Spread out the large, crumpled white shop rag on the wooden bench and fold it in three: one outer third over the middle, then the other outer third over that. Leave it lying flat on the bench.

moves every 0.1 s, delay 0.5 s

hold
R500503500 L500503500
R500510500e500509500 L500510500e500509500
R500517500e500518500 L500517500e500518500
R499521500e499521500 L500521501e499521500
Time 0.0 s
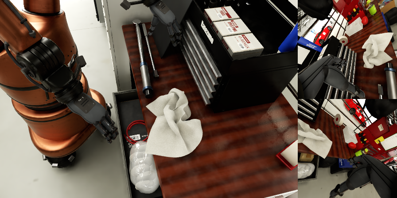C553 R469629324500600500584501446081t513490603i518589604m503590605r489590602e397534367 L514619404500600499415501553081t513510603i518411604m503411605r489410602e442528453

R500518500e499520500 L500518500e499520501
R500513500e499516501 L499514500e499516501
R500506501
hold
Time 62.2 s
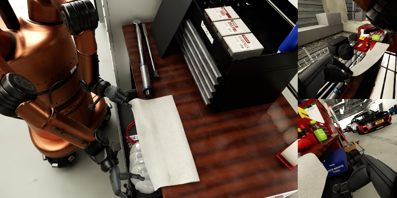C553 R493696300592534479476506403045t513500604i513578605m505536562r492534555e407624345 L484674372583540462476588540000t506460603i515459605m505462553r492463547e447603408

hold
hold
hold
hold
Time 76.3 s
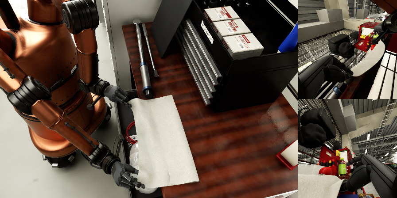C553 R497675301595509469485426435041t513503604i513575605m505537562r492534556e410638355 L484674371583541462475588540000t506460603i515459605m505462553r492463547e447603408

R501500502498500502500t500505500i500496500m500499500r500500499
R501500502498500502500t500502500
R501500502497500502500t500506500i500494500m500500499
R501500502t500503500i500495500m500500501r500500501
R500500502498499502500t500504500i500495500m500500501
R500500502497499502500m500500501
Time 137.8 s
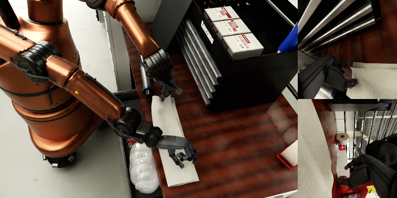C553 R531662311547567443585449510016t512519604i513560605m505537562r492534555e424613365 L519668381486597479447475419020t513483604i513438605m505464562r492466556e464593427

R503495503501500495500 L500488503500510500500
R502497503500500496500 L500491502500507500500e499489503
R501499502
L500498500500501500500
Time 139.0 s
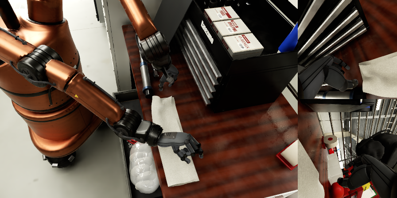C553 R533655312559561447574433505023t513515604i513564605m505537562r492534555e424613365 L518658382479596483425473439021t513484604i513437605m505464562r492466556e466580434

R461482488512508499500 L487502490497501504500
R459484487513508499500 L487503490497501504500
R459486486513509500500 L489505491497501503500
R460487488513508500500 L490506492498501502500
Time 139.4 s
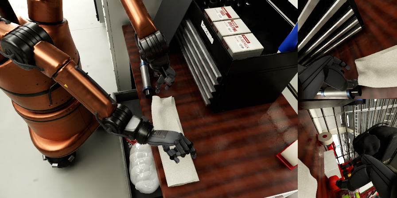C553 R522648309555566450573433492028t513511604i513567605m505537562r492534555e422590362 L514658379473594479426466441021t513484604i513437605m505464562r492466556e466580434

R462490488511507500500 L493508495499500502500
R465492488510507500500 L495510496
R473495491508505500500 L497509498
R482497494505503500500 L498505499
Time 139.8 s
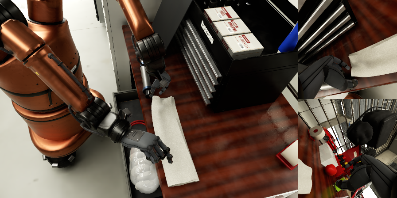C553 R503640303550575457569436467028t513511604i513567605m505537562r492534555e414572358 L508660374468591476428459444021t513484604i513437605m505464562r492466556e466581434

R491498497502502500500 L499502500
R498499500501501500500 L500501500
hold
hold
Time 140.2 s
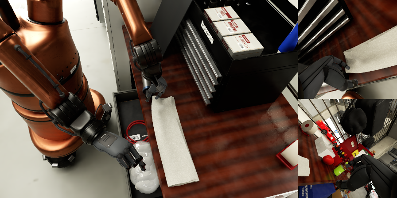C553 R490638299547580463566440454028t513511604i513567605m505537562r492534555e404562355 L506663372466591475428458444021t513484604i513437605m505464562r492466556e466583432

hold
hold
hold
L500502500
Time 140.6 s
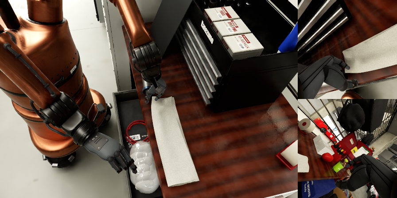C553 R488637299547581464565441451028t513511604i513567605m505537562r492534555e403560354 L506664372466591475428458444021t513484604i513437605m505464562r492466556e466584432

L500503500
L500504501
L500504501
L499505500
L500504500
L500504500
L500504500i499499500
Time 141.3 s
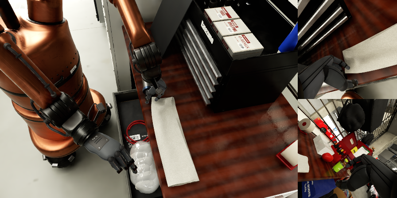C553 R488637299546581464565441451028t513511604i513567605m505537562r492534555e403560354 L506665372466591475428458444021t513484604i513437605m505464562r492466556e466585432

L500499500i499498500
Li499497500
Li499496500
hold
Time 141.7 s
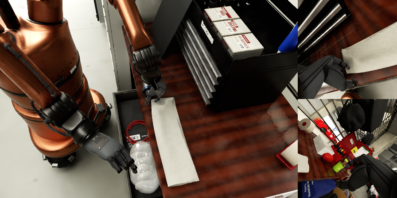C553 R488637299547581464565441451028t513511604i513567605m505537562r492534555e403560354 L506667372466591475428458444020t513484604i513439605m505464562r492466556e466586432

Li500497501
hold
hold
L498501500
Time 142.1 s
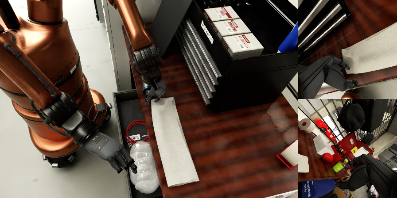C553 R488637299547581464565441451028t513511604i513567605m505537562r492534555e403560354 L506667372466591475428458444021t513484604i512437605m505464562r492466556e466586432

L496501499i500497500
L495501497
L493500497
L493497497
L495492498t500502500i500496500
L496483500i500498500
L497474502t500502500i500500499
